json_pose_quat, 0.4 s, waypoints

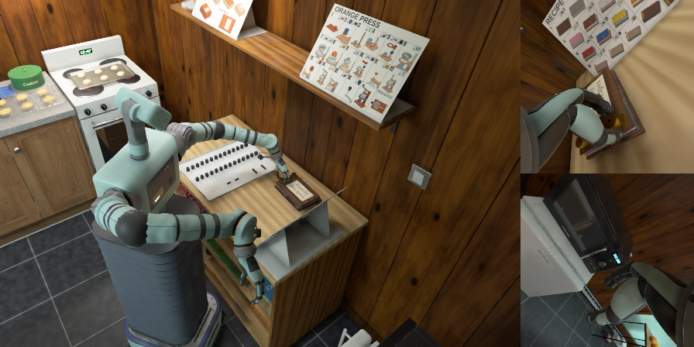R 533 -296 398, -16 -25 -95, 82 -57 1, 55, tips 13 6 105, 18 73 105, 4 74 106. L 387 582 60, 0 0 -100, -91 41 0, 29, tips 13 -19 104, 21 -61 105, 6 -61 105. Base. Camera 742 -889 1391, -23 72 -65, 94 33 3
{"right": {"position": [0.533, -0.296, 0.398], "rotation": [0.074, 0.876, 0.459, -0.131], "gripper": 0.055, "thumb": [0.013, 0.006, 0.105], "index": [0.018, 0.073, 0.105], "middle": [0.004, 0.074, 0.106]}, "left": {"position": [0.387, 0.582, 0.060], "rotation": [0.001, 0.544, -0.839, 0.001], "gripper": 0.029, "thumb": [0.013, -0.019, 0.104], "index": [0.021, -0.061, 0.105], "middle": [0.006, -0.061, 0.105]}, "base": [0.000, 0.000, 0.000]}

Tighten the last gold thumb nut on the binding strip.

{"right": {"position": [0.533, -0.297, 0.398], "rotation": [0.072, 0.877, 0.457, -0.128]}, "left": {"position": [0.386, 0.582, 0.060], "rotation": [0.002, 0.688, -0.726, -0.004], "gripper": 0.030, "thumb": [0.013, -0.018, 0.104], "index": [0.020, -0.061, 0.105], "middle": [0.006, -0.062, 0.105]}}
